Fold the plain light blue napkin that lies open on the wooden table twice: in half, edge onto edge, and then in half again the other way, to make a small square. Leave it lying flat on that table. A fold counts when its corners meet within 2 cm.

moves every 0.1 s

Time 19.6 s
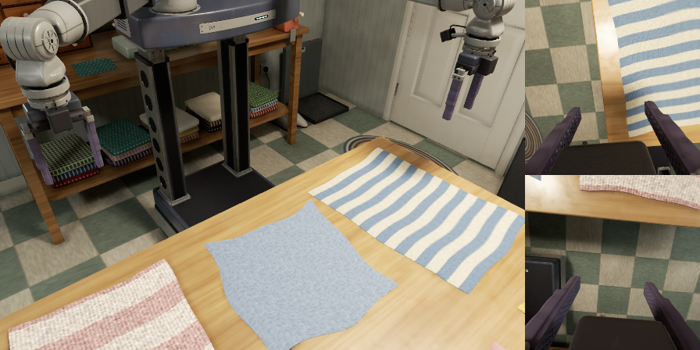C537 R414611400500600500421500439080e418548425 L618611462500600500421500439080e602548482

R500499501 L500499501
R507499498500496500500 L494499495500504500500
R517499494500491499493 L484499487499511501493
R531499488501483498500 L469499474498520502500
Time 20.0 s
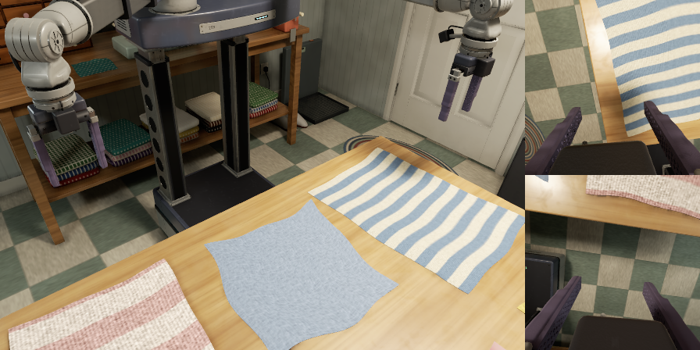C537 R418611399501600500426501433073e420548424 L614611459499600499415499447074e600548480

R544499483501476497491 L457499464498528502490
R552499480501472497500 L449499457498533502500
R555499479501470497495 L446499454497535502495
R555498479500470496500 L446499454496536503500
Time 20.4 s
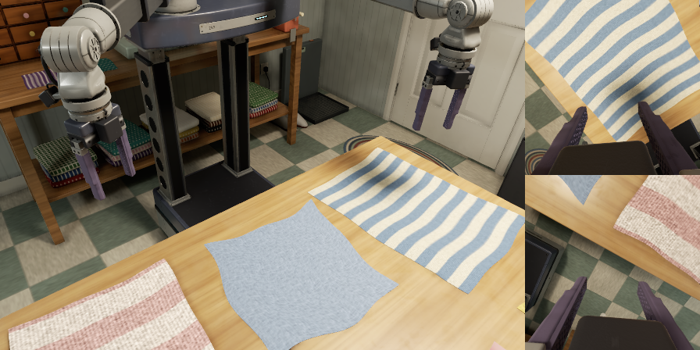C537 R438611390504600503456504410063e434548415 L593611442496600497401496489064e586548467

R554498479500471495496 L447498455496535502496
R554498479500470495500 L446498455496535502500
R554498479500470496495 L446498456495535502495
R554498479499470495500 L446498455495536502500
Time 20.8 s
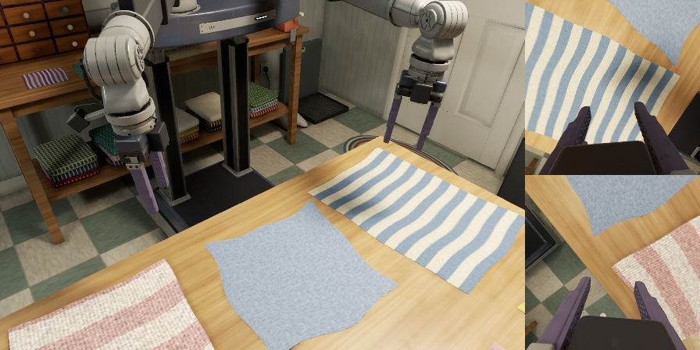C537 R459610381508600505496506400054e450548404 L572610424491600495407494537055e570548452

R555498479498471495496 L447498455495535501496
R555498480498471495500 L446498455494535501500
R554497480498471495500 L447498456494535501500
R547497482498474495500 L453497461494531501500
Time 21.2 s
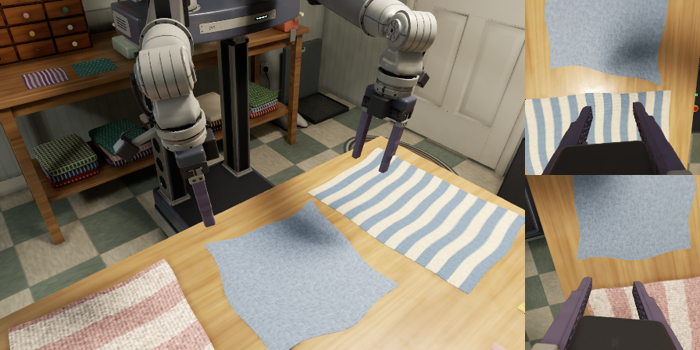C537 R480610372512599507536503407050e466548394 L551610406488599493435497576051e554548437

R538497486499479496500 L463498469495524501500
R524498492499487497500 L477498482496515500500
R511498497499494498497 L490498493498507500497
R502498501499499499500
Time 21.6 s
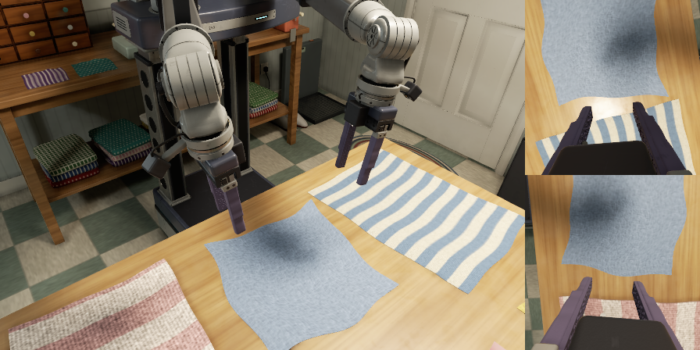C537 R489610369514599508550500414050e475548388 L542610399486599492450500587051e546548429

hold
hold
R500498501
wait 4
R500500501 L500500501
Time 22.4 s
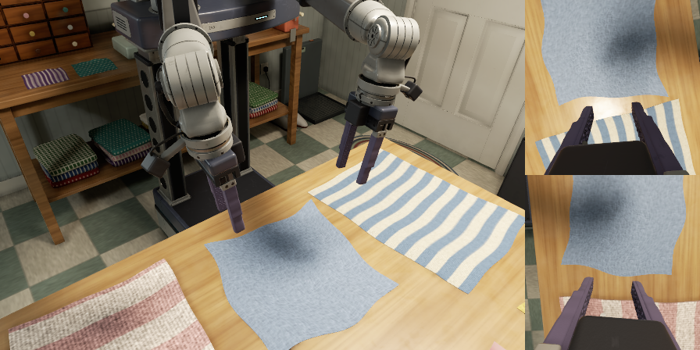C537 R488610369515599508550500413047e474548389 L543610399486599492450500587048e546548429

R500505501e500507499 L500505501e500507500
R500512501e500514499 L500512501e500514500
R500519501e501520500 L500519501e500520500
R500525501e502523500 L500526501e499523499
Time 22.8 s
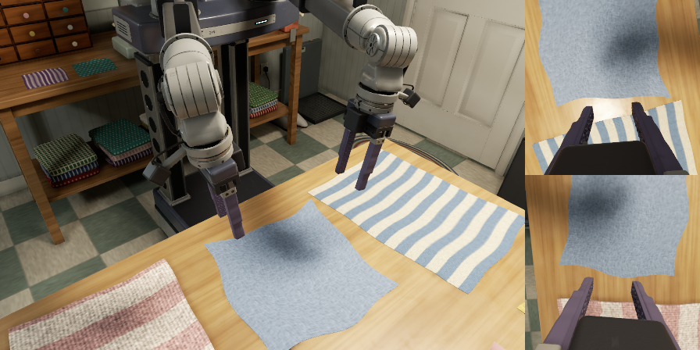C537 R488614369514599508550500413047e474552389 L543614399486599492450500587048e546552429

R500529501e502525501 L500529501e498525499
R501529502e502524501 L500529501e499524499
R501529502e502524500 L500529502e499524500
R500529501e501524500 L500530502e500524500
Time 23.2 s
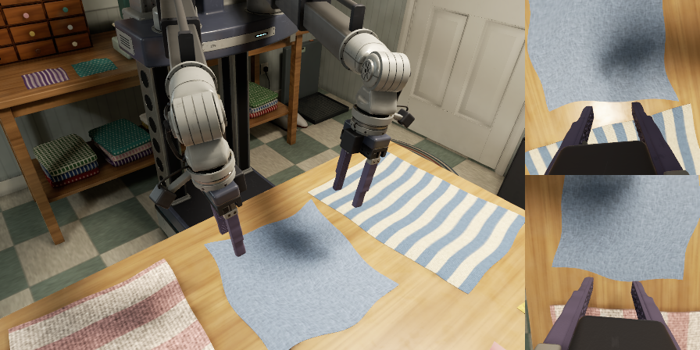C537 R489625369514599508550500413047e475563389 L542625399487599492450500587048e545563429

R500528501e500524499 L500528501e500524500
R500529501e500524499 L500529501e500524500
R500529501e500524500 L500529501e500524500
R500529501e500524500 L500529501e500524500
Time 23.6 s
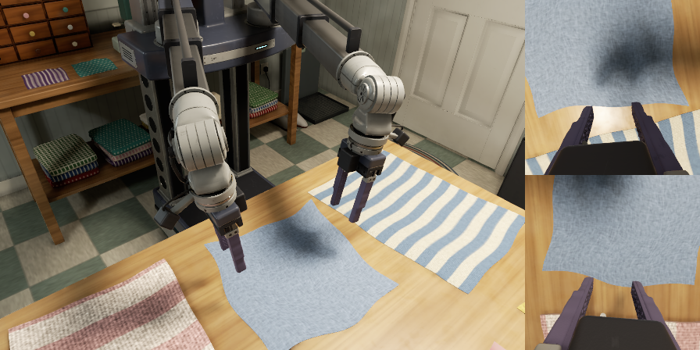C537 R489635369514599508550500413047e475572389 L542635399487599492450500587048e545572429

R500529501e500524500 L500529501e500524500
R500528501e500524500 L500528501e500524500
R500525501e499524499 L500525502e502524501
R500518501e498521498 L501518501e502521501
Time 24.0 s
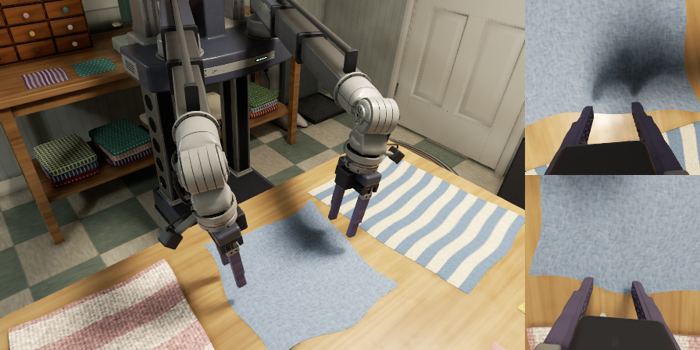C537 R489645369514599508550500413047e475582389 L542645399486599492450500587048e545582429

R500509501e499512499 L501510501e502512501
L500501501
hold
hold
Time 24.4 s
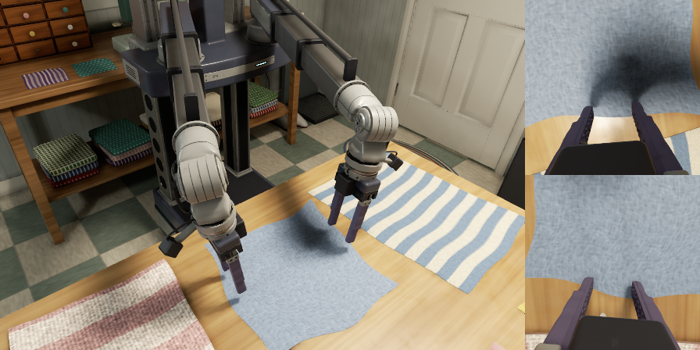C537 R488647369515599508550500413047e474585389 L542647399486599492450500587048e546585429

hold
R501498502
R502498502 L500498502500499501500
R502498501500499501500
hold
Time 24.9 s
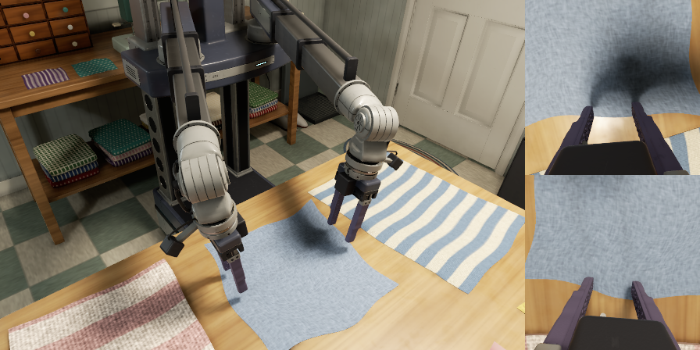C537 R489647369514599508550500413047e475585389 L542647400485599492450500586048e546585429

R501498501500500500500
hold
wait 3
L500499501
R500499501
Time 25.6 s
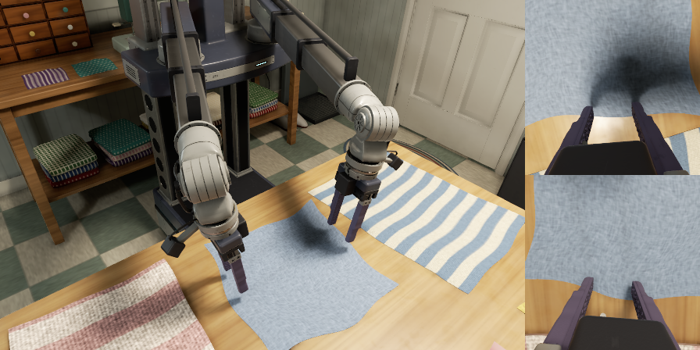C537 R489647369514599508550500414047e475585389 L542647400485599492449500586048e546585429

R500500501 L500500501
R500501501 L500501501
R500501501 L500502501
R500502501 L500502501
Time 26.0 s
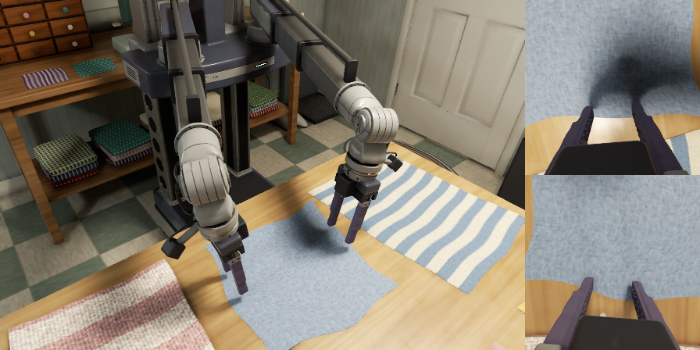C537 R489648369514599508550500414047e475586389 L542648400485599492449500586048e546586429

R500502501 L500502501
R500502501 L500503501
R500503501 L501503501
R500503501 L501504501
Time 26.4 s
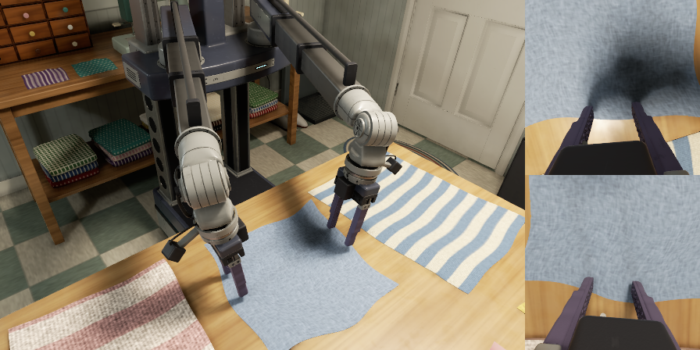C537 R489650369514599508550500414047e475588389 L542650400485599492449500586048e546588429

R500504501 L500504501
R500504501 L500504501
R500504501 L500504501
R500503501 L500504501
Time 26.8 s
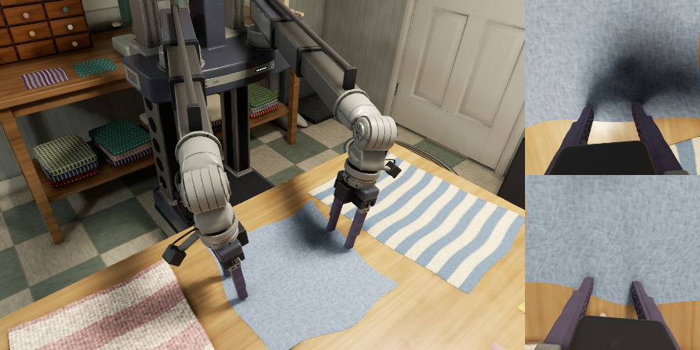C537 R489652369514599508550500414047e475590389 L542652399485599492449500586048e546590429

R500503501 L500504501
R500503501 L500503501
R500498501e500500500 L500499501e500500500
hold
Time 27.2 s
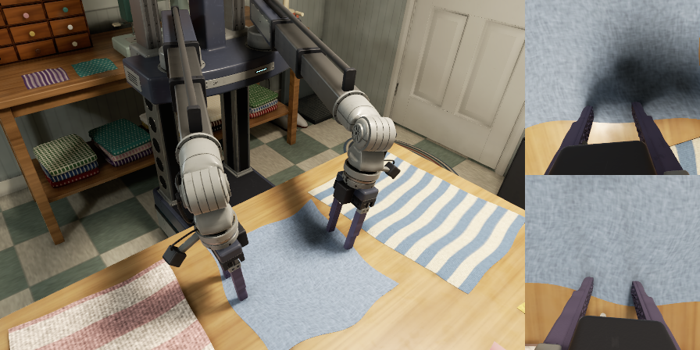C537 R489653369514599508550500414047e475591388 L542653400485599492449500586048e546591429

hold
hold
hold
R500499501500500501500 L500499500501500499500
R500499501499500502500 L500499500501500498500
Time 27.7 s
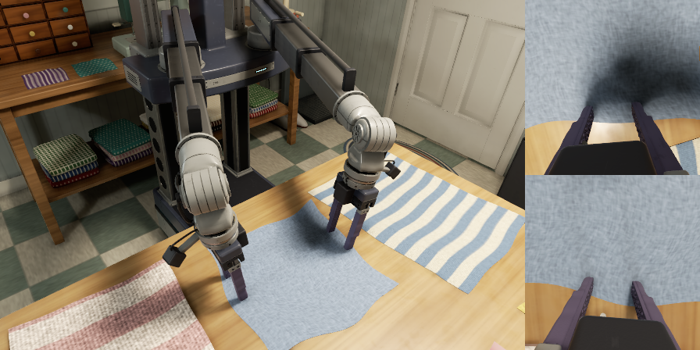C537 R489653369514599508550500414047e475591389 L542653400486599492449500586048e546591429

L500499500501500498500
hold
hold
R500499501500500501500 L500499501500500499500
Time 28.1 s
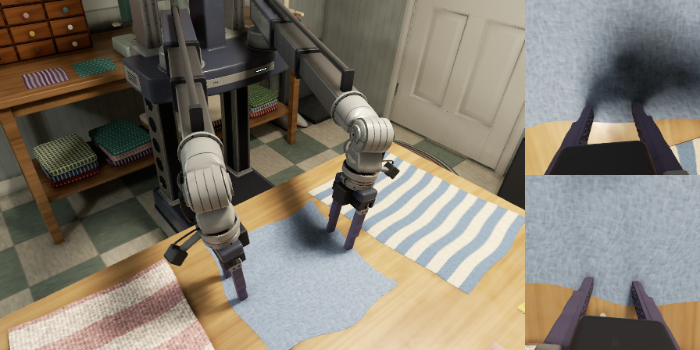C537 R489653369513599507550500414047e476591389 L542653400487599493449500586048e545591429

L500500501501500498500
R500499501499500501500
hold
hold
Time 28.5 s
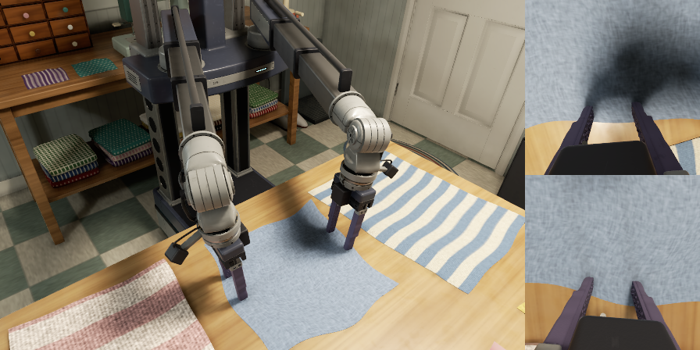C537 R489653369512599506550499414047e476591390 L542653400489599494449500586048e544591428

hold
R501499500500500500490 L501499500500500500490
R501499499500500500490 L501499499500500500490
R501499499500500500490 L501499499500500501490
R502499499 L501499499500500501490
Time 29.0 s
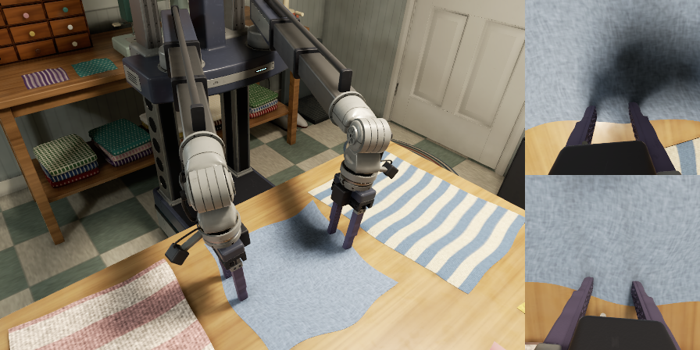C537 R489653369512599507550500414047e476591389 L542653399489599494449500586040e544591428

R502499499500500500490 L502499499500500500490
R501499499500500500490 L502500499500500500490
R501499499500500500490 L501499499500500500490
R501499499500500500490 L501499499500500500490
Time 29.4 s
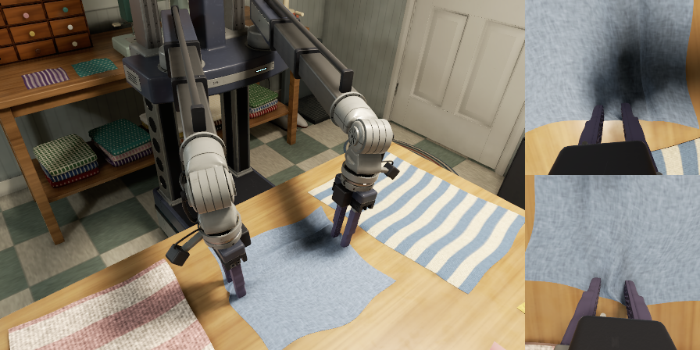C537 R489653369512599507550500414028e477591389 L543653399489599494449500586019e544591427

R502499498500500500490 L502500499500500500491
R502499498500500500490 L502500499500500500492
R501500498500500500491 L503500499500500500494
R501499498500500500493
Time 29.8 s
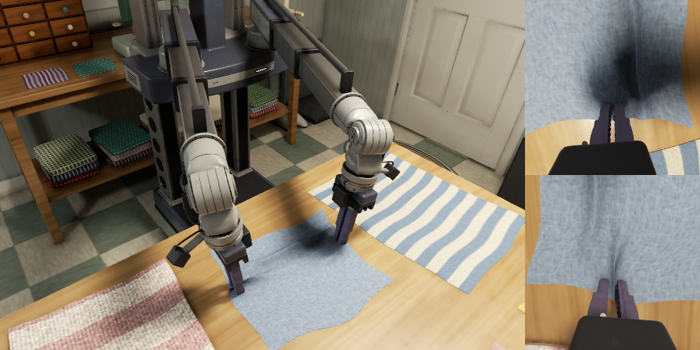C537 R490653368512599507551500414009e477591388 L543653398489599494449500586004e544591427

L503499499
R501499499499500500495
hold
hold
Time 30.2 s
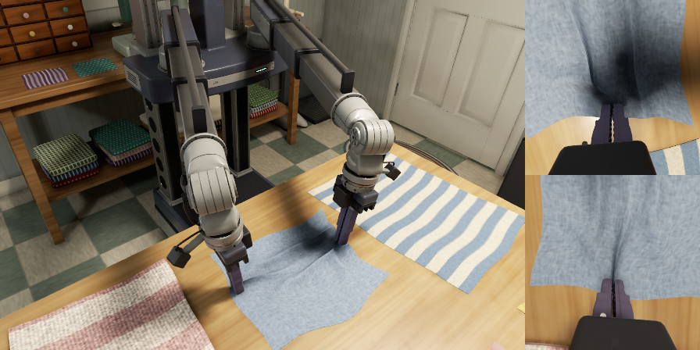C537 R490653368512599507551500414002e477591388 L543653398489599494449499586003e545591426

L502500499
hold
hold
R500499500494501498500 L502499500494500497500
R500498501487501494500 L501498501487499493500
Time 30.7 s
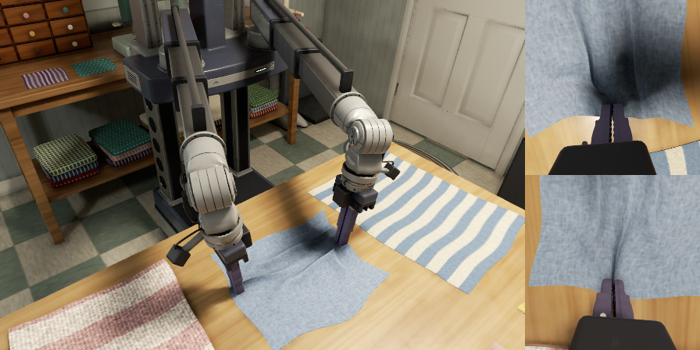C537 R490653367514599502550495414002e477591389 L543653398491599490449504586003e544591427

R499493503479501489500 L499493505479498488500
R497486505474501485500 L497486508474497485500
R496477509472500483500 L495477512472496483500
R495469512473499483500 L493469516472495482500
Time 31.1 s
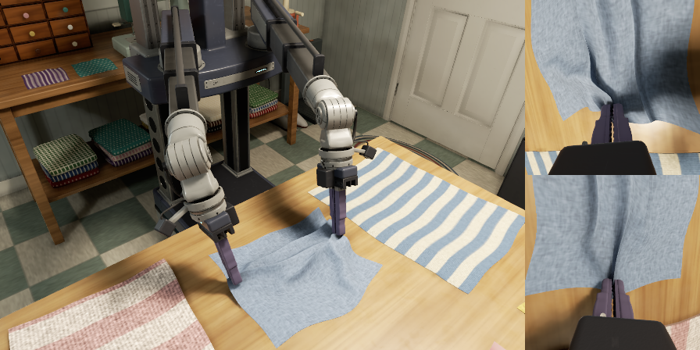C537 R489648370532590470545457421002e466591410 L542648401511590458450542576003e533591449

R493466516475498483500 L490465522474494483500
R491464519478497484500 L486463528476494485500
R489465524481496485500 L482464535479493487500
R488466528484494486500 L479466541483492488500
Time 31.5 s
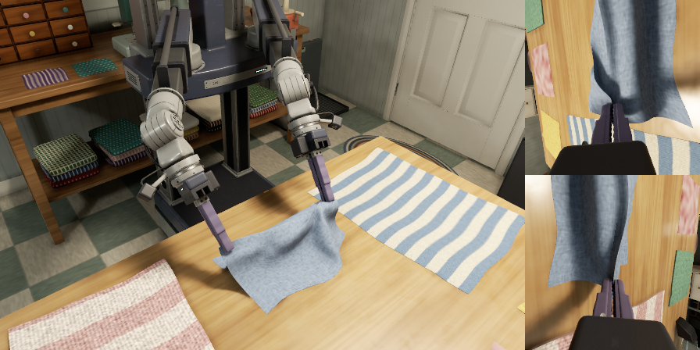C537 R485635378551569449536429440002e453591432 L536634413532569434456572554002e516591475

R486469531487493488500 L476470544485491490500
R486471532489492489500 L475472546487491492500
R486474533490492490500 L475474547488492493500
R485476535491492491500 L475476548490492493500
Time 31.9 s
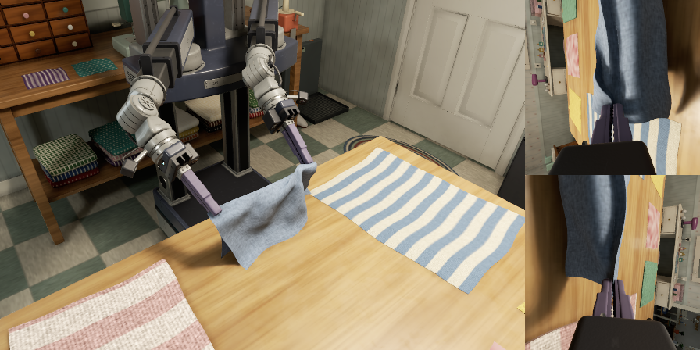C537 R480624390565553445530416455002e440591448 L526624431546552428459584535002e500591498

R484478537492493492500 L474477549491492494500
R485479537493493493500 L474479548492492494500
R485481538494493493500 L473481549493492494500
R485483538495494494500 L474483548495492494500
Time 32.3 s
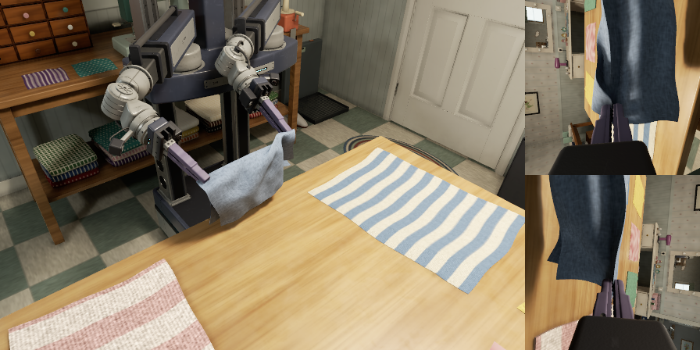C537 R473617405575541448526410466002e430591461 L515616450557540429463590522002e486591517

R487487532496495495500 L478488540496493495500
R490491525498496497500 L484493530498495497500
R495496513 L492497516
R499499505500499500500
